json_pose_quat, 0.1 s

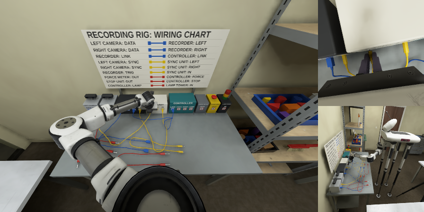R 792 68 66, 40 1 -92, 2 -100 0, 10. Base. Head 0 46. Camera 250 0 670, 70 0 -72, 0 -100 0
{"arm": {"position": [0.792, 0.068, 0.066], "rotation": [0.003, -0.979, -0.011, -0.204], "gripper": 0.010}, "base": [0.000, 0.000, 0.000], "head": [0.000, 0.798]}

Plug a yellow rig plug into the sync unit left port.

{"arm": {"position": [0.803, 0.068, 0.065], "rotation": [0.003, -0.978, -0.011, -0.210], "gripper": 0.000}, "head": [0.002, 0.798]}
